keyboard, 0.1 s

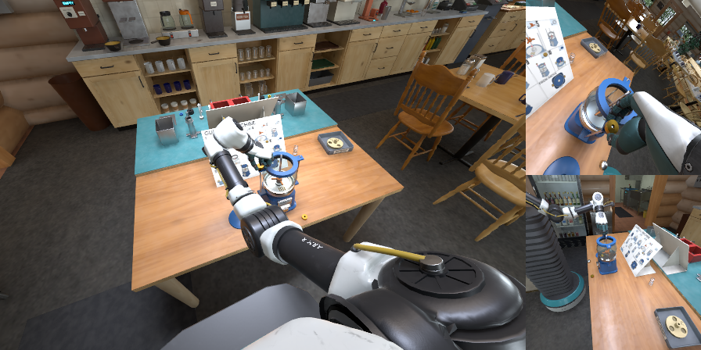R -11 554 547, -2 100 0, 92 1 39, 17, tips 9 31 123, 24 62 124, 6 64 124, -10 40 59, -21 40 53. Base. Head -25 48. Camera 839, 0 74 67, 100 0 0

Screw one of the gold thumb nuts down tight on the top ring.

> d1 s1 e4 x16 thumb 1 0 0 middle -1 -1 0 little 0 1 -1
